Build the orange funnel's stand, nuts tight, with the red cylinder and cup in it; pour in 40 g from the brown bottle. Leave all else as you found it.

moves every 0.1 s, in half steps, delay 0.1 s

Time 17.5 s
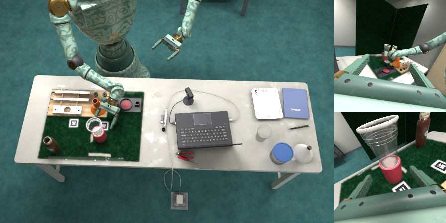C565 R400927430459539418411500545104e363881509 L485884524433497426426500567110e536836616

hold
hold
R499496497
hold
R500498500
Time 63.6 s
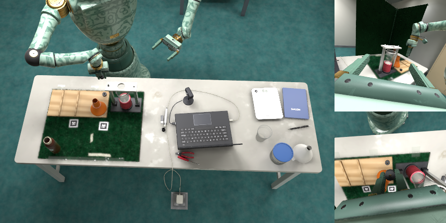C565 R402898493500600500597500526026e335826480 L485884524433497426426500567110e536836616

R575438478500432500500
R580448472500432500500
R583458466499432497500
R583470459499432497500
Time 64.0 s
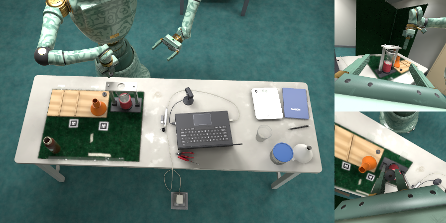C565 R419885488499600501571500571026e351822478 L485884524433497426426500567110e536836616

R585480454497432496500
R586492449497432496500
R581502449497434498500
R568508456497446498500
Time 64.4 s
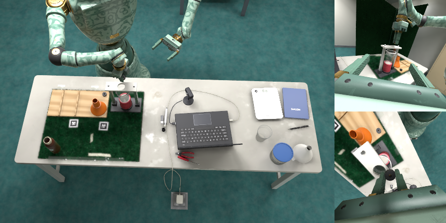C565 R438881477499600501526499597026e369826481 L485884524433497426426500567110e536836616

R548508467497460498500
R524506481497478498500
hold
hold
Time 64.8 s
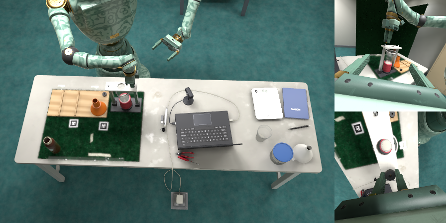C565 R447883471499600500501500600026e376829483 L485884524433497426426500567110e536836616

R498500499
R500502500
R503508499501500503500
R505512498502500505500
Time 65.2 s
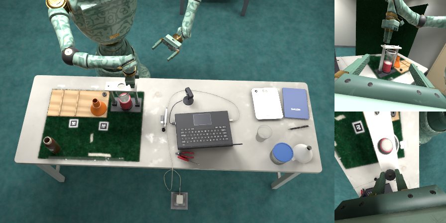C565 R447883471499600500501500600026e377829483 L485884524433497426426500567110e536836616

R505508498500500504500
hold
hold
R497500501
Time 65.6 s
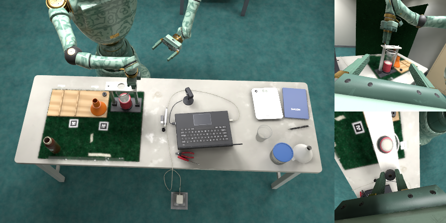C565 R448885471497600500501500600026e379829484 L485884524433497426426500567110e536836616

hold
R499502502
R499504502499500502500
R499506502
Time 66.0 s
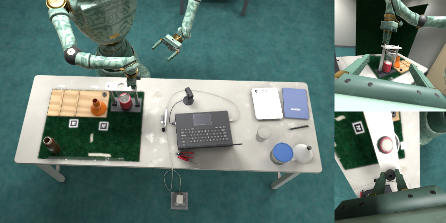C565 R448885471497600500501500600026e378830484 L485884524433497426426500567110e536836616

R499506502
R500510500
R498514499
R497516501
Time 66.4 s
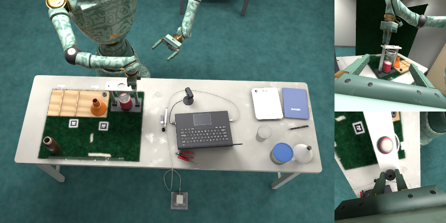C565 R448885471496600499501501600026e379830484 L485884524433497426426500567110e536836616

hold
hold
hold
R500506500
R500498500
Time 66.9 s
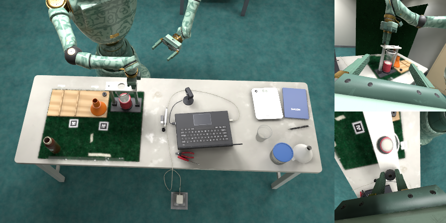C565 R448885471496600500501501600026e379830484 L485884524433497426426500567110e536836616

R499496502
hold
hold
hold
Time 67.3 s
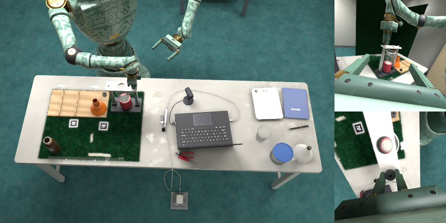C565 R448885471496600500501500600026e379830484 L485884524433497426426500567110e536836616

R501500498
R501500498500502500500
R500502500500510500500
R499502502500522500500
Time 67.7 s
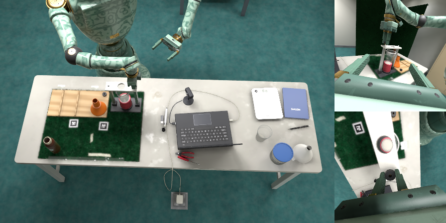C565 R448885471496600500504500600026e379830484 L485884524433497426426500567110e536836616

R499504502500528500500
R500504500500530500500
R500504500499526502500
R499504502499520502500
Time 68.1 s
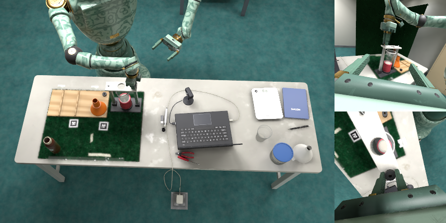C565 R448886471496600500525501597026e380829484 L485884524433497426426500567110e536836616

R499504502498512499500
R500504500
R498504499500500500500
hold
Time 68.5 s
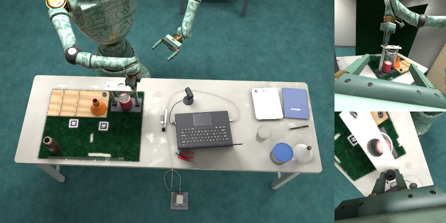C565 R448887471496600500531501595026e379829484 L485884524433497426426500567110e536836616

hold
R499502502499550502500
R499502502497600501500e504474497
R499502502496616503500
R498504499496616503500
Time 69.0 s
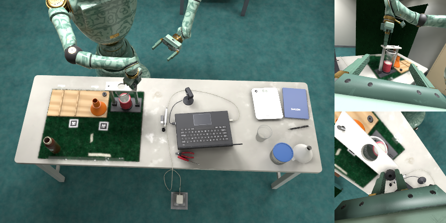C565 R448887471497600500572502570026e379825484 L485884524433497426426500567110e536835616

R498504499496616503500
R497504501498616503500
R497504501497616505500e511470504
R497504501497618505500
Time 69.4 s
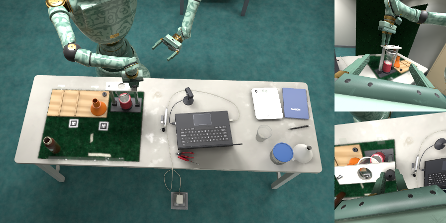C565 R449887471497600500599503488026e380820484 L485884524433497426426500567110e536835616

R497504501497618505500
R496504503498616503500
R496504503498616503500e514468508
R496506503500618504500
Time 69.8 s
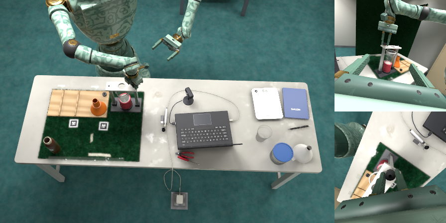C565 R448887471497600499553501415026e382813485 L485884524433497426426500567110e536835616

R499506502500618504500
R499506502498616503500
R497506501498618503500
R496506503498618503500e505496503
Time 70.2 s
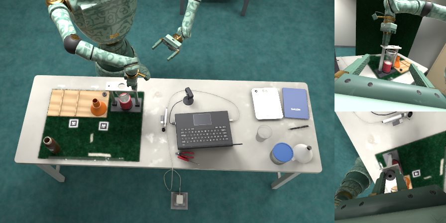C565 R448887471497600500467499406026e384808487 L485884524433497426426500567110e536835616

R499506502496616503500e504504500
R497506501495616504500e502504501
R497506501497616505500e503504502
R497506501498616503500e506502501
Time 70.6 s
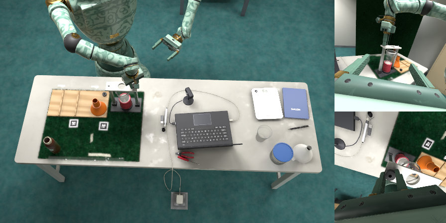C565 R448887471497600500405497468026e384808487 L485884524433497426426500567110e536835616

R497506501495618504500e505498503
R497506501497618505500e505500503
R497506501497616505500
R496506503497608505500
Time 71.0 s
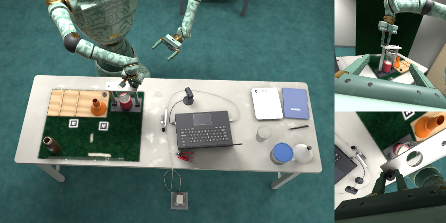C565 R449887471497600500416498554026e385806487 L485884524433497426426500567110e536836616

R496506503498566503500
R496506503501522503500
hold
hold
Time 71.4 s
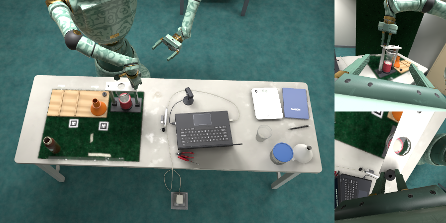C565 R448887471497600500445499583026e386804488 L485884524433497426426500567110e536836616

R498506503501500503510
hold
hold
hold
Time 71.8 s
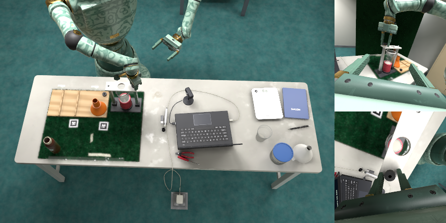C565 R448888471496600500445498584036e386805488 L485884524433497426426500567110e536836616

R499498502500490500500
R500498500501448498500
R500498500503404499500
R500498500503386499500
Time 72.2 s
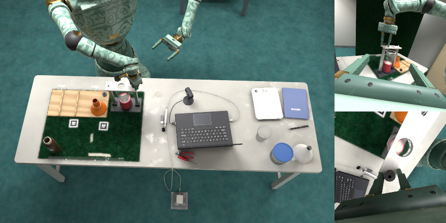C565 R448888471496600500424497565036e385808487 L485884524433497426426500567110e536836616

R500498500504384497500
R499498502503384499500
R498498499503384499500
R500498500503384499500
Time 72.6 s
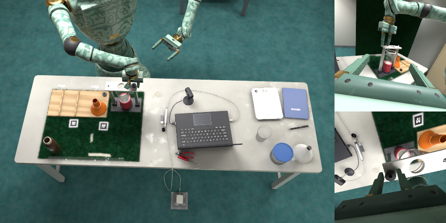C565 R448887471496600500402496482036e382814485 L485884524433497426426500567110e536836616

R500498500504384497500
R500498500504382497500e495522497
R498498499503382499500
R499498502503384499500
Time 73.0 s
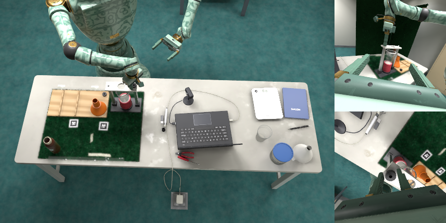C565 R448887471496600500443498418036e381819484 L485884524433497426426500567110e536835616

R499498502503384499500
R500498500503384499500
R500500500501384498500
R500500500502382497500
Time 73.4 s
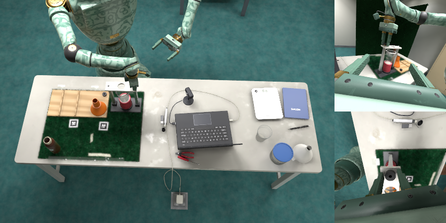C565 R448887471496600500539502408036e380826484 L485884524433497426426500567110e536835616

R498498499503382499500
R498498499503384499500
R500498500503384499500
R499498502501384498500
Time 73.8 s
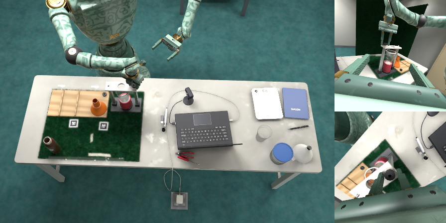C565 R448887471496600500596504473036e380832485 L485884524433497426426500567110e536835616

R499498502502384497500
R500498500503382499500e500516504
R500498500503384499500
R500500500503384499500
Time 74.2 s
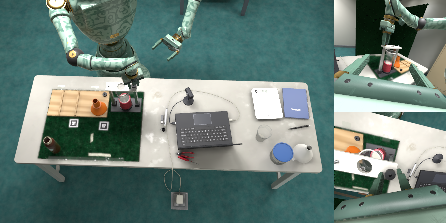C565 R448887471496600500587504549036e380835485 L485884524433497426426500567110e536835616

R500500500503390499464
R499498502501432498500
hold
hold
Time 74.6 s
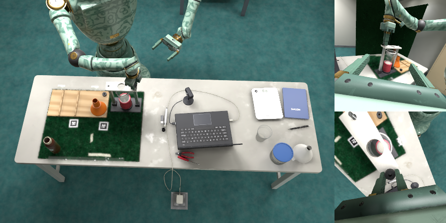C565 R448887471496600500530501595026e380839487 L485884524433497426426500567110e536835616

R500498500
R500498500500500500500
hold
hold
R499498502498550499500
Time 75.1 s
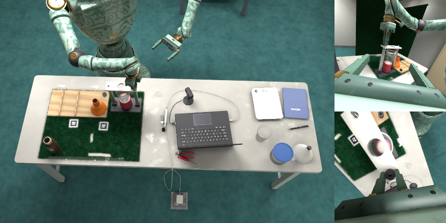C565 R448887471496600500530501595026e380839487 L485884524433497426426500567110e536835616

R499498502497600501500
R500498500497616501500
R500498500497616501500
R498498499496616503500
